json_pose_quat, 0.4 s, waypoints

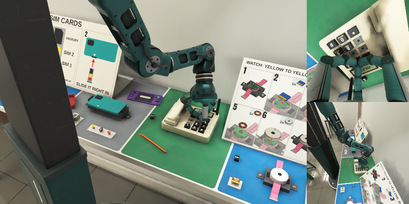R 421 -92 40, 0 0 -100, 63 77 0, 6, tips 0 -12 136, 9 5 136, -9 5 136. Base. Camera -268 -554 734, 55 57 -61, 72 -69 0
{"arm": {"position": [0.421, -0.092, 0.040], "rotation": [0.000, 0.336, 0.942, 0.001], "gripper": 0.006, "thumb": [0.000, -0.012, 0.136], "index": [0.009, 0.005, 0.136], "middle": [-0.009, 0.005, 0.136]}, "base": [0.000, 0.000, 0.000]}

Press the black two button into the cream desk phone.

{"arm": {"position": [0.420, -0.091, 0.033], "rotation": [0.000, 0.342, 0.940, 0.000], "gripper": 0.000, "thumb": [0.000, -0.007, 0.134], "index": [0.003, 0.002, 0.132], "middle": [-0.003, 0.002, 0.132]}}
